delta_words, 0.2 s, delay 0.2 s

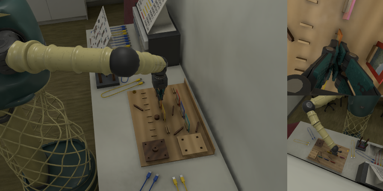R 41 1160 1190, 0 100 0, 98 0 18, 2. Base. Camera 2068, -3 70 72, 100 5 0

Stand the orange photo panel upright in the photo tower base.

R left 1 up 6 close 2 B500500500
